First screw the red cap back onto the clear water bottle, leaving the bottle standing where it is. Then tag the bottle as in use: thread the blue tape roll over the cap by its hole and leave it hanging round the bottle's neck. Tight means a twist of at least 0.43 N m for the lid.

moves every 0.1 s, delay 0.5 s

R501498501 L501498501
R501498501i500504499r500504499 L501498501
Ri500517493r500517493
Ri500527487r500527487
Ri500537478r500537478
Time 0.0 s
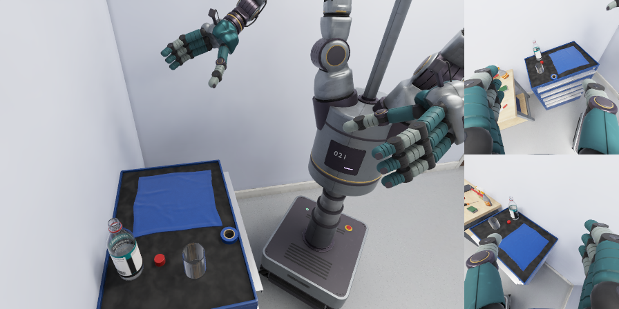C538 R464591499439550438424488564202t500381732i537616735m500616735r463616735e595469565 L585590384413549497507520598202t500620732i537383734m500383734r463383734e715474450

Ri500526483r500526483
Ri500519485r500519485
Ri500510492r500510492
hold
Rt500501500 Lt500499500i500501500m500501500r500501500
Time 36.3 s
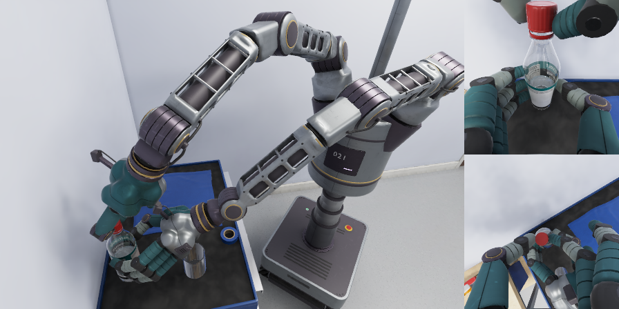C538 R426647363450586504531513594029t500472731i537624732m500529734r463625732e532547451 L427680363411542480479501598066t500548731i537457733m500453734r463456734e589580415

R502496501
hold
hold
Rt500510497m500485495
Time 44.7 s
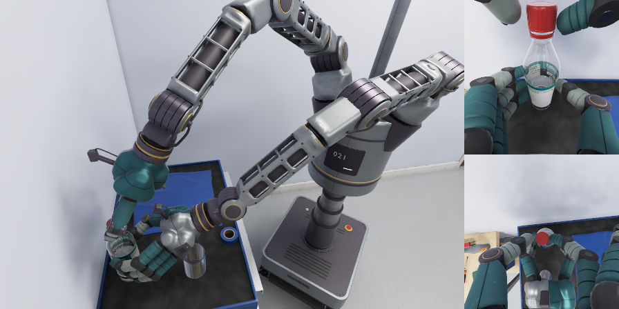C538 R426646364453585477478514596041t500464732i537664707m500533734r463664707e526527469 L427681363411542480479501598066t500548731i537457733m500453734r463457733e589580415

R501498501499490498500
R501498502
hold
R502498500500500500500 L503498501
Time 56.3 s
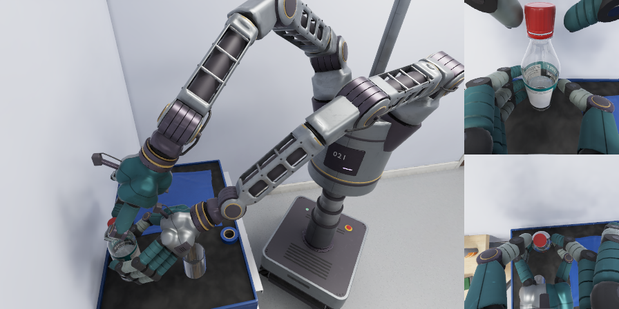C538 R425647365444582487481502598048t500461731i537655715m500537734r463663707e530529463 L427681364411542480479501598081t500556732i537447735m500447734r463446735e589579416

Ri500504496
hold
L503497503
Ri500504496
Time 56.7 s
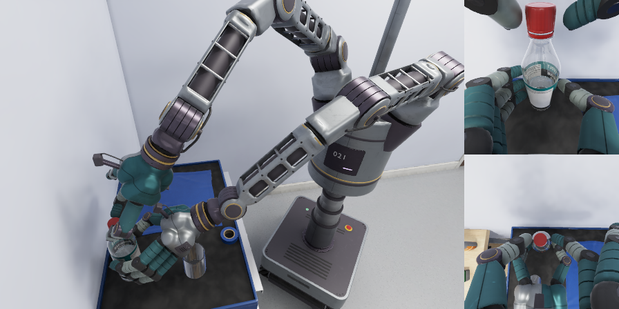C538 R425647365444582485477502597048t500461731i537658712m500537734r463664706e530528465 L427681364411542480479501598081t500556732i537447735m500447734r463447735e589579416

Ri500504496 L503497503
Ri500504497
hold
hold
Ri500506494
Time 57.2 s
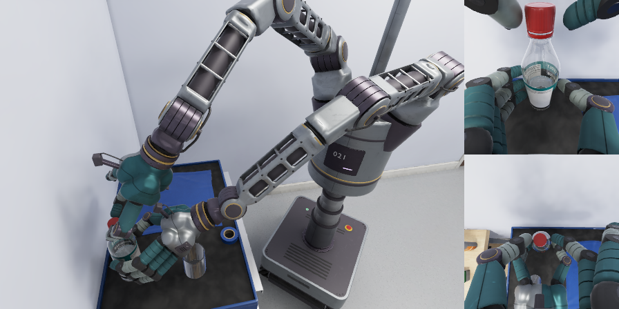C538 R425647365444582485477502597048t500461731i537655715m500537734r463664706e529528465 L427681364411542480479501598081t500556732i537447735m500447734r463447735e589579416

Ri500506494
Ri500506494
Ri500507494
hold
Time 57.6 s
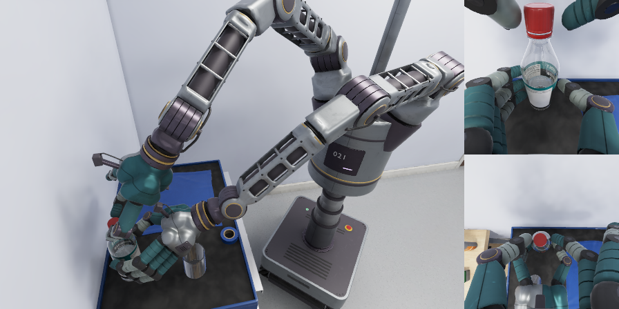C538 R425647365444582485477502597048t500461731i537658713m500537734r463664706e529528465 L427681364411542480479501598081t500556732i537447735m500447734r463447735e589579416

Rt500504500i500507494m500496500 L503497501t500495500i500505500m500505500r500505500
R503497500502499500500t500510500m500490500 L504497501t500489500i500511500m500510500r500511500
R503497500502498501500t500511500m500489500 L505497500t500488500i500511500m500512500r500512500
R504497499t500506500m500495500 L505498500t500497499i500500499m500501500r500500499
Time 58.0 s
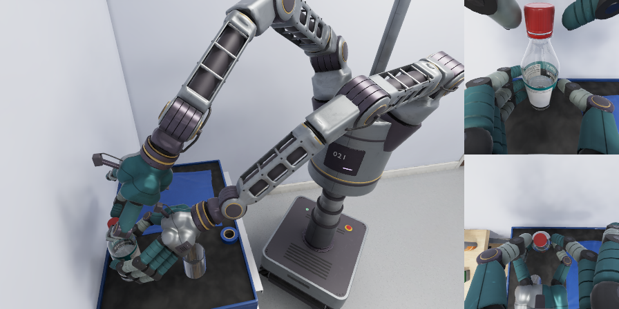C538 R425647365444582485477502597048t500461731i537659711m500537734r463664706e529528465 L427681364411542480479501598081t500556732i537447735m500447734r463447735e589579416

Rt500503499i500498501m500494498r500497502 Lt500491498i500500499m500502499r500501499
R503498501t500510496i500494505m500483493r500492507 Lt500482495i500504498m500506498r500505498
R502498501t500517493i500490508m500473489r500490508 Lt500481495i500507498m500508498r500508498
Rt500519493i500490508m500473489r500490508 Lt500479495i500511498m500513498r500512498
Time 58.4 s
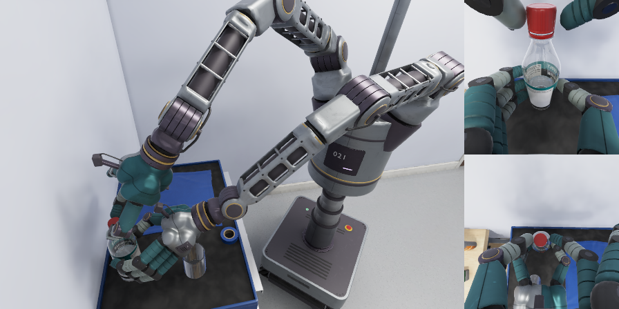C538 R426647365444582486475500597031t500469732i537664707m500528735r463664706e530528464 L427680364411542480479501598069t500550733i537456735m500453735r463454735e589578416

Rt500520493i500490508m500472489r500490508 Lr500512498
Ri500490507r500490507 Lr500512498
Ri500489507r500489507
Ri500489507r500489507 Lr500510498
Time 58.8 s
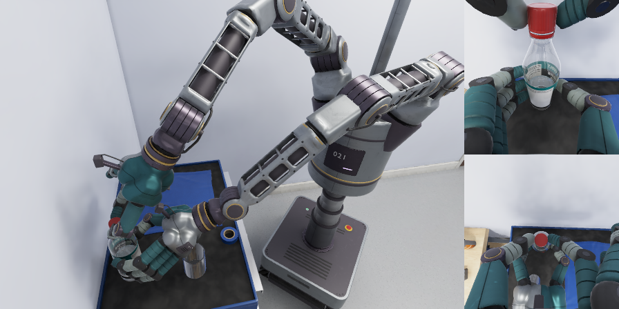C538 R426647365444582486475500597028t500469731i537659711m500526733r463657712e530528464 L428680364411542480479501598067t500548731i537455734m500452734r463454734e589578415

R502498501i500489507r500489506 L503499502
R502499501i500489506r500489506
R502500501i500490505r500489506 L503500501
R502501501i500492504r500490505
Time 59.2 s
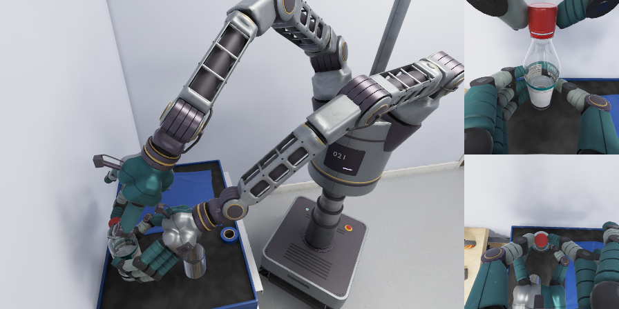C538 R426647365444582486475500597027t500470731i537643722m500525733r463643722e530528464 L428681363411542480479501598065t500547731i537457734m500454734r463456734e589578415

R502502501i500493503 L503501502
hold
hold
R502503501501502499500
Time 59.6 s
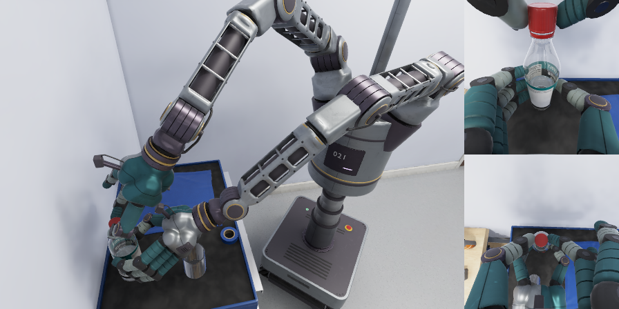C538 R426647365444582486475500597027t500470731i537632729m500525733r463631729e530528464 L428681363411542480479501598065t500547731i537457734m500454734r463456734e589578415

R502504501501503499500
R502505500500505500500
R502506500500507500500
R502506501501508500500
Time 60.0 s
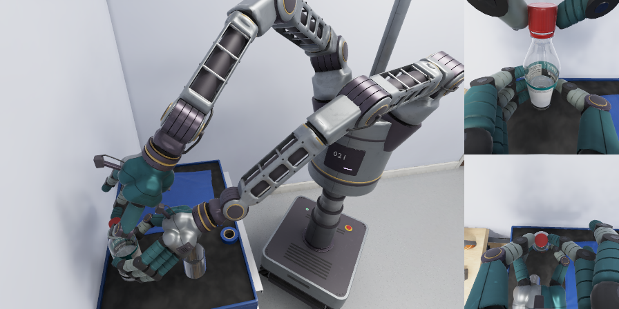C538 R426647365444581486475500597027t500470731i537625732m500525733r463625732e530528464 L428681363411542480479501598065t500547731i537457734m500454734r463456734e589579415

R502506500501509500500
R502506500501509500500
R502506500500508500500
R502506501500505500500
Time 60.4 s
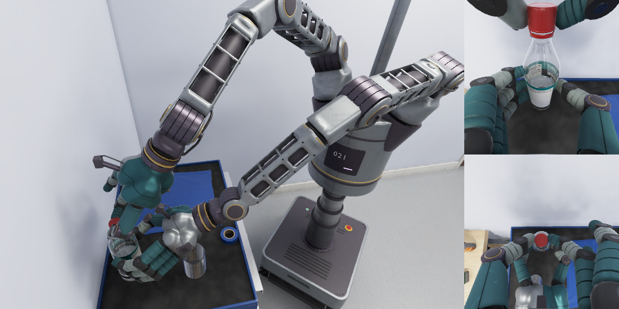C538 R426647364443582489481501598027t500470731i537625732m500526733r463625732e530530462 L428681363411542480479501598065t500547731i537457734m500454734r463455734e589579415

hold
hold
hold
hold
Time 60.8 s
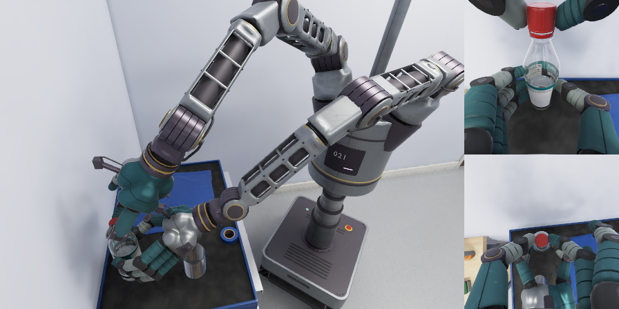C538 R426647364443582495492500600027t500471730i537625732m500526733r463625732e532535457 L428681363411542481479501598064t500547731i537456734m500454735r463455734e589579415

hold
hold
hold
hold
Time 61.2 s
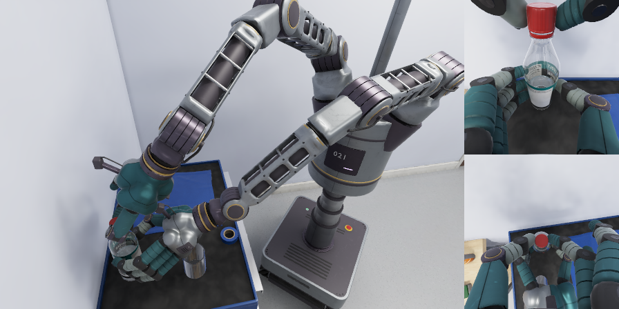C538 R426647364442582496493500600027t500471730i537625732m500526733r463625732e532535457 L428681363411542481479501598064t500547731i537456734m500454735r463455734e589579415

R502506501500504499500
R503505500500507499500
R503506500500509500500
R503506500500508500500
R503505500500507500500
R503505500500506500500
R504505500500504500500
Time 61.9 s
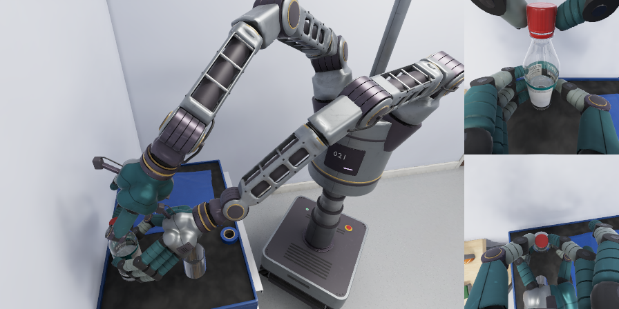C538 R426647364443582499497500600026t500471730i537625732m500526733r463625732e532537455 L428681363411542481479501598064t500547731i537457734m500454735r463455734e589579415

hold
hold
R503503501499498500500t500509497m500485495e501503497
R503500502499496500500t500499500m500499500
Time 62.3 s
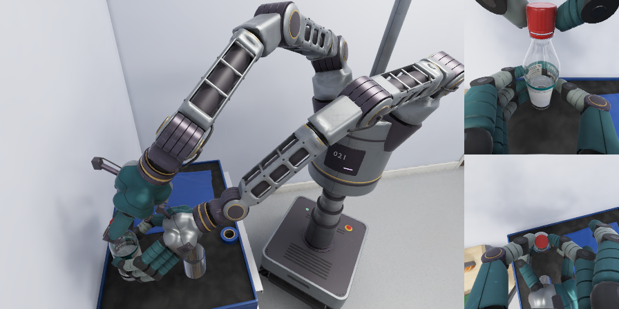C538 R426647364443582504506500600026t500472730i537625732m500525733r463625732e533542452 L428681364411542481479501598064t500547731i537457734m500454735r463455734e590579415

R503498502500494499500m500501500
R503497502500493499500t500499500m500502500
R503496502500494500500t500499500m500502500
R503496501499494500500t500499500m500503500
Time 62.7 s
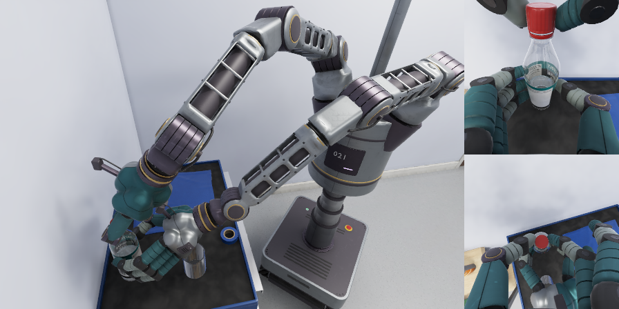C538 R426647364442581504506499600026t500472730i537625732m500526733r463625732e534542452 L428681363411542481480501598064t500547731i537456734m500454735r463455734e590579415

R504497501498492497500t500499499
R504497503496489495500t500499499 L502501501
R502497505495487494500
R501497505494486493500 L502500502
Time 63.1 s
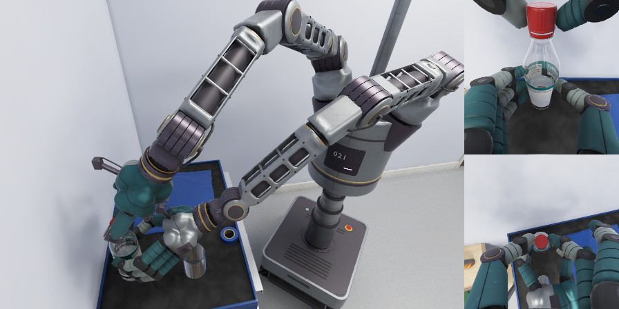C538 R426647364442582499498499600031t500468731i537625732m500527733r463625732e533536455 L428681363411542481479501598064t500547731i537457734m500454735r463455734e589578415

R500497503495486493500t500502499
R500497502495486492500
R501497502496486492500
R499496503496487493500t500503499
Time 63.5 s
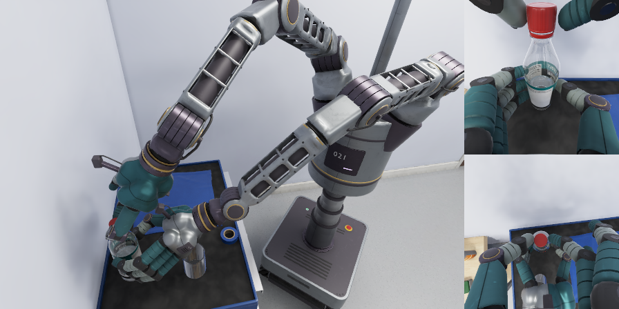C538 R426647365446583490486503599036t500465731i537625732m500530734r463625732e529530463 L428681363411542480479501598064t500547731i537457734m500454735r463455734e589578415

R500496502497491495500
Lm500512497
L503501501
R503497499t500503499
